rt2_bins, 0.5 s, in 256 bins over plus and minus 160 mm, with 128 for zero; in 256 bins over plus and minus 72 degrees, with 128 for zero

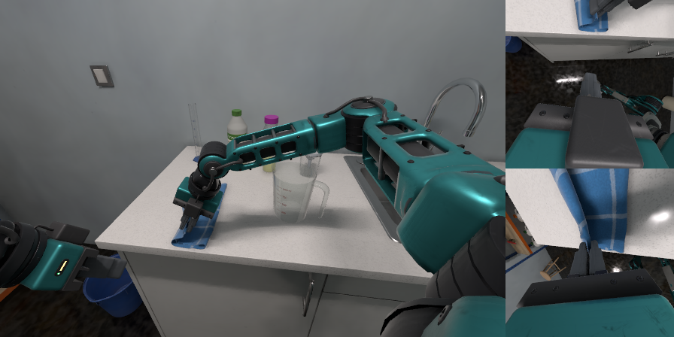R 506 -155 56, 29 31 -91, -63 -65 -42, 8. L 420 -2 120, 15 -52 -84, -84 -51 17, 0. Camera 111 -56 438, 68 -53 -51, -62 -79 0

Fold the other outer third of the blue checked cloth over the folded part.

0 119 119 110 134 122 128 204 128 128 128 128 128 128 255
